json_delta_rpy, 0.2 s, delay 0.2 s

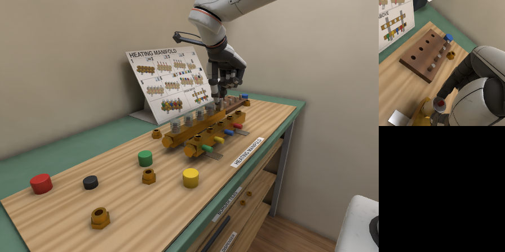R 627 -106 109, 0 0 -100, 15 -99 0, 12, tips 17 43 176, 22 89 177, 10 63 89, -14 61 79, -31 59 72. Base. Camera 209 499 321, 63 -66 -41, -73 -68 -2

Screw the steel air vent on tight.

{"arm": {"grip": 0.11, "thumb": {"thumb_x": -1.5, "thumb_y": -4.3, "thumb_z": 0.6}, "index": {"index_x": 0.0, "index_y": 4.1, "index_z": 0.7}}}
